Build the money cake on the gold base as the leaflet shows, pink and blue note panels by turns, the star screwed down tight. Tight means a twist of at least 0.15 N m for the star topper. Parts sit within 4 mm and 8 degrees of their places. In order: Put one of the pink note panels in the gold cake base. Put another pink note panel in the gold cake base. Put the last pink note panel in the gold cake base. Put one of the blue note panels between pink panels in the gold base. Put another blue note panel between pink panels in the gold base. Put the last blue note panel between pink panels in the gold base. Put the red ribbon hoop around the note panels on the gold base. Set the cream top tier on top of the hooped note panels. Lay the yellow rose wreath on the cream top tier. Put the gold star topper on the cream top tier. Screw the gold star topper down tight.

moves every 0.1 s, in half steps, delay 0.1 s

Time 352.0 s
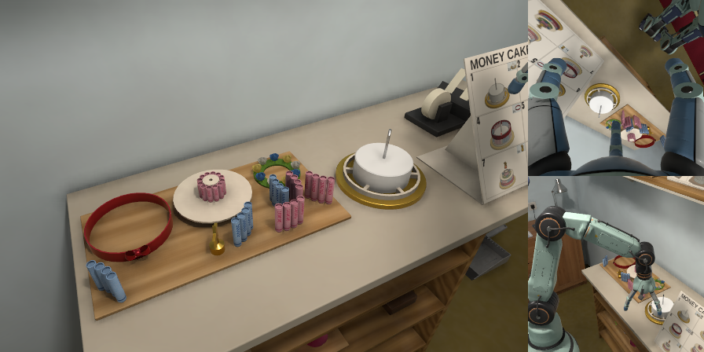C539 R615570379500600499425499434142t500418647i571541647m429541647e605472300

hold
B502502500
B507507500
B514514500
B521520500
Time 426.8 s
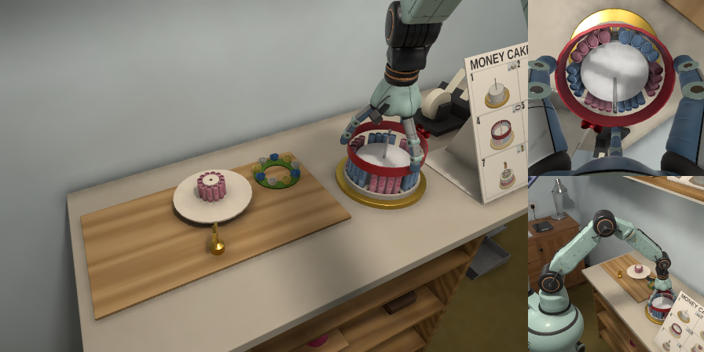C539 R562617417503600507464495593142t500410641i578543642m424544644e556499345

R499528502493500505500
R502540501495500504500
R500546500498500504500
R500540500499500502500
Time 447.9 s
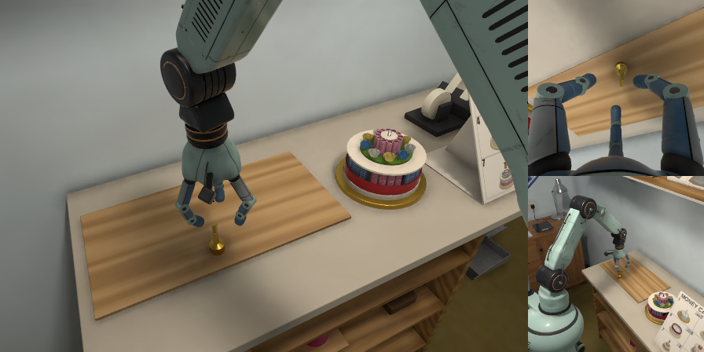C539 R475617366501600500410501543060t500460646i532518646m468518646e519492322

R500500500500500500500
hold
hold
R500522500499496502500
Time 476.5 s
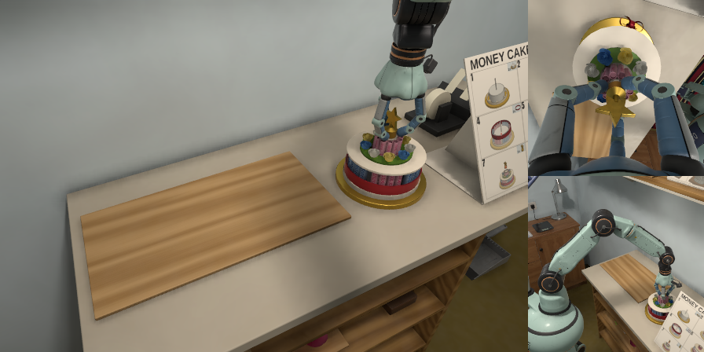C539 R562609417499600500514500401028t500477646i522506645m484514645e557497344

Rt500489501i507509502m489503502
Rt500496501i504507502m495500501
Rt500500501i500502501
Rt500501500i499501500
Rm499500500
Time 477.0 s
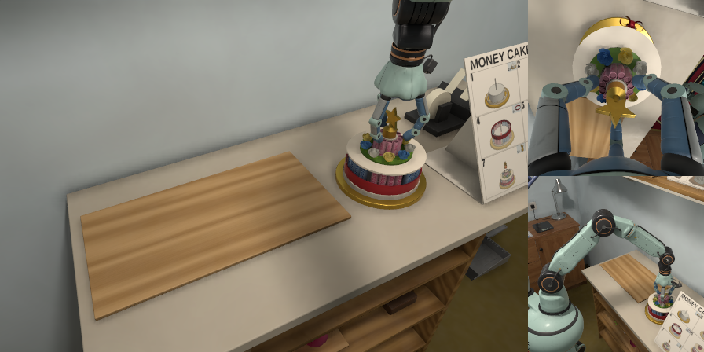C539 R562609417499600500514500401052t500465647i530517647m471517647e557497344

R500494500
R501472498
R501448498
R500426500
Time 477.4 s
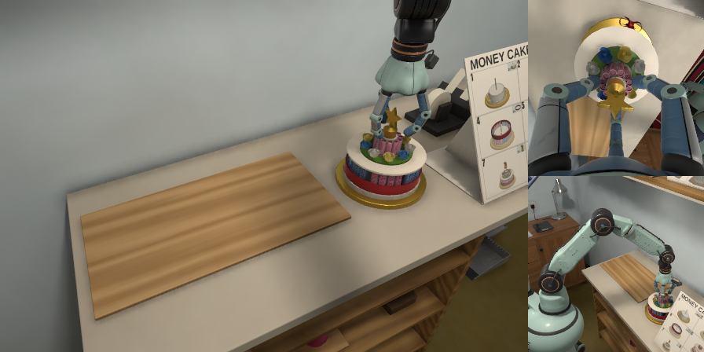C539 R562605416499600500514500401052t500466646i530517647m471517647e557496343

R499416497
R499412484
R500418466
R499432438
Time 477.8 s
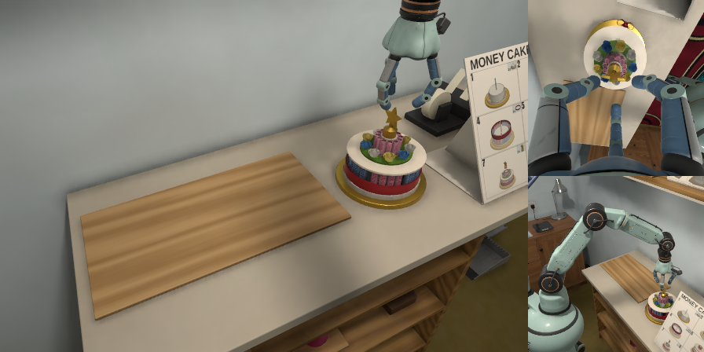C539 R562587414499600501514501401052t500466646i530517647m471517647e557489335

R499450420
R498464427
R498476443498500499500
R498488470
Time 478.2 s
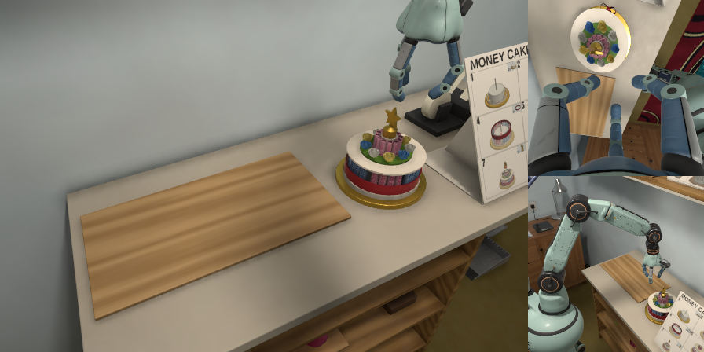C539 R562576399499600501514501401052t500466646i530517647m471517647e556479320

hold
R500500500
hold
hold
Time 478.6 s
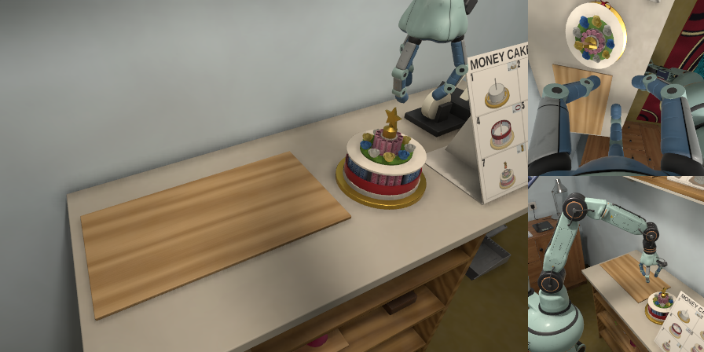C539 R562575397500600500514500401052t500466646i530517647m471517647e556477316

hold
hold
hold
hold
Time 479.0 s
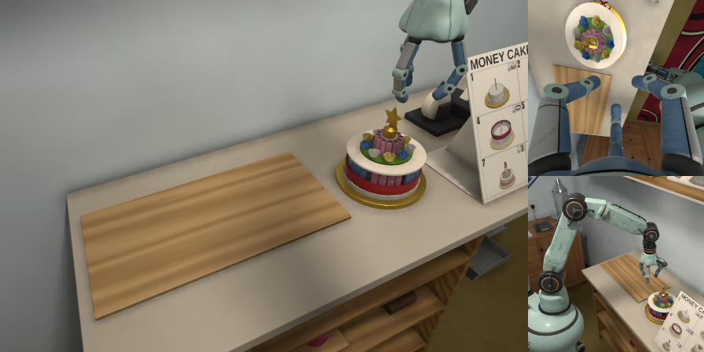C539 R562575396500600500514500401052t500466646i530517647m471517647e556477316

hold
hold
hold
hold
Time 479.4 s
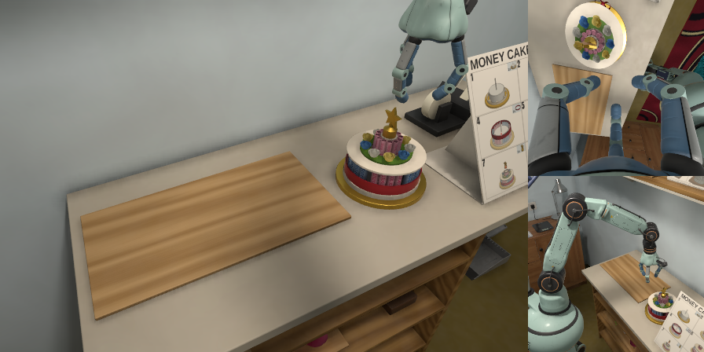C539 R562575396500600500514500401052t500466646i530517647m471517647e556477316

done
